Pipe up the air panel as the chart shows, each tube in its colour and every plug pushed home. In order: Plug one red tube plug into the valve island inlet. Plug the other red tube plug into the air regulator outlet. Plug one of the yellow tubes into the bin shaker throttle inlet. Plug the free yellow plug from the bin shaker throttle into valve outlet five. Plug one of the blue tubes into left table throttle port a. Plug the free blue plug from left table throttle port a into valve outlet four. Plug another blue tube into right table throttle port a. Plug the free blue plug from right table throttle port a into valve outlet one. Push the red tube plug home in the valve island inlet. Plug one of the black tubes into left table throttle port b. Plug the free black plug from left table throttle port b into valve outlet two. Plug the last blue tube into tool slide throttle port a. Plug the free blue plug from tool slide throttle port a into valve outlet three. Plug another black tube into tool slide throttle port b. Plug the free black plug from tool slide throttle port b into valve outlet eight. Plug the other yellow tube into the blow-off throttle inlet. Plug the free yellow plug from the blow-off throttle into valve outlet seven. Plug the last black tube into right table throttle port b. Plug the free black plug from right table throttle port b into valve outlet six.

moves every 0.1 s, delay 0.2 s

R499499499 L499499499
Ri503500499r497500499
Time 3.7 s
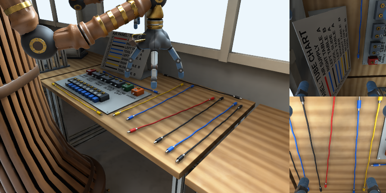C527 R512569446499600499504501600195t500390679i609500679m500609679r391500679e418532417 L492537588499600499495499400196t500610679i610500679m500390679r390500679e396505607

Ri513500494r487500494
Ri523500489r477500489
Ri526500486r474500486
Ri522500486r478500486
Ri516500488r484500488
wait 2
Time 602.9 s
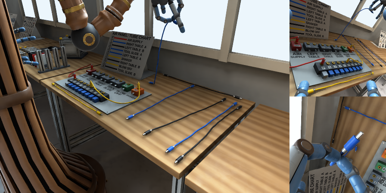C527 R537523516536586536411544486000t500493665i621500674m500511665r379500674e445534455 L337564543598498518504405468196t500610679i610500679m500391679r391500679e287495455

R500480498503503499500
R500487499
R500493499501501500500
hold
hold
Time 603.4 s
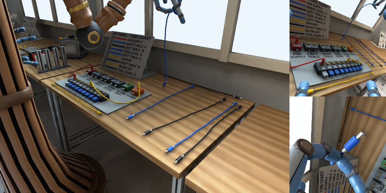C527 R538513515539584538411546491000t500493665i621500674m500511665r379500674e449533458 L337564543598498518504405468196t500610679i610500679m500391679r391500679e287495455

hold
hold
hold
hold
hold
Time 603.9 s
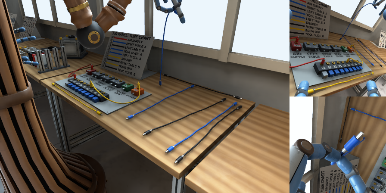C527 R538512515539584538411546492000t500493665i621500674m500511665r379500674e449533459 L337564543598498518504405468196t500610679i610500679m500391679r391500679e287495455

hold
hold
hold
hold
hold
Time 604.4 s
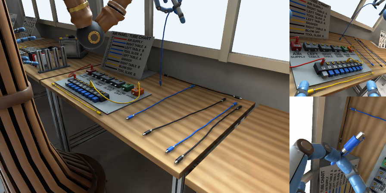C527 R538512515539584538411546492000t500493665i621500674m500511665r379500674e449533459 L337564543598498518504405468196t500610679i610500679m500391679r391500679e287495455

hold
hold
hold
hold
hold
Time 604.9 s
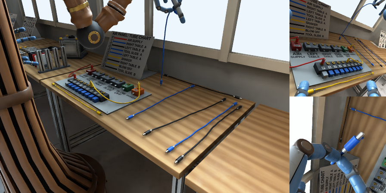C527 R538512515539584538411546492000t500493665i621500674m500511665r379500674e449533459 L337564543598498518504405468196t500610679i610500679m500391679r391500679e287495455

hold
hold
hold
hold
hold
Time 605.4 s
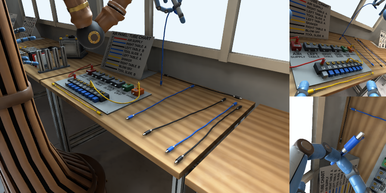C527 R538512515539584538411546492000t500493665i621500674m500511665r379500674e449533459 L337564543598498518504405468196t500610679i610500679m500391679r391500679e287495455

hold
hold
hold
hold
hold
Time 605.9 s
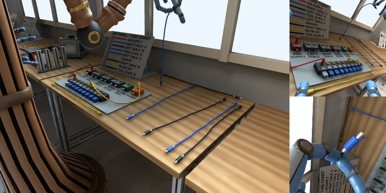C527 R538512515539584538411546492000t500493665i621500674m500511665r379500674e449533459 L337564543598498518504405468196t500610679i610500679m500391679r391500679e287495455

hold
hold
hold
hold
hold
